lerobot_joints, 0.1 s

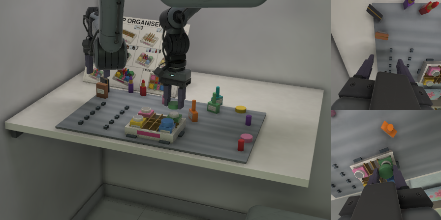R joints 73 -7 -127 99 -58 -22 -128, 232 37 103, 0 0 -100, -59 -81 0, 40. L joints 8 1 4 91 3 -99 -45, 477 284 133, 0 0 -100, -61 -79 0, 66. Torso joints 588. Base. Camera -1319 312 767, 90 -14 -40, -14 -99 3
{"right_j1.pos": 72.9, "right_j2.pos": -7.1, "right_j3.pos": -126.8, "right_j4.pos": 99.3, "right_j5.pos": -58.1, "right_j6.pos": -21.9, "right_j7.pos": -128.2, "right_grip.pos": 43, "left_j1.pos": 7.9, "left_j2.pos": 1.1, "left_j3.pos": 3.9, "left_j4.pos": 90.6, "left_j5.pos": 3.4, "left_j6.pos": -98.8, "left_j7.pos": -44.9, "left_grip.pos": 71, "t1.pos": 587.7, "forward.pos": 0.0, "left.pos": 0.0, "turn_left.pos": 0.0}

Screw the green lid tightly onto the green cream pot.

{"right_j1.pos": 70.8, "right_j2.pos": -6.7, "right_j3.pos": -126.3, "right_j4.pos": 97.7, "right_j5.pos": -58.6, "right_j6.pos": -23.1, "right_j7.pos": -133.0, "right_grip.pos": 34, "left_j1.pos": 7.9, "left_j2.pos": 1.1, "left_j3.pos": 3.9, "left_j4.pos": 90.8, "left_j5.pos": 3.4, "left_j6.pos": -98.9, "left_j7.pos": -44.9, "left_grip.pos": 71, "t1.pos": 586.3, "forward.pos": 0.1, "left.pos": 0.1, "turn_left.pos": 0.0}
